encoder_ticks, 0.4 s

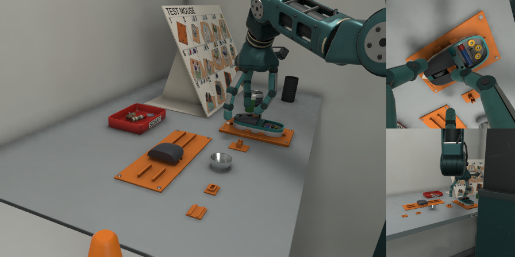R joints 63 -3 108 -19 -71 -156, 194 -308 62, -7 3 -100, -5 100 4, 73, tips 0 -46 152, 9 5 153, -68 39 153. Torso joints 813. Base. Camera 408 441 307, -9 -92 -38, -99 7 8
2761,2009,3273,1836,1241,269,73,0,-46,152,9,5,153,-68,39,153,813,0,0,2048

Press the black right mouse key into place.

2772,2013,3252,1840,1260,264,74,0,-46,152,8,5,153,-68,40,153,813,0,0,2048
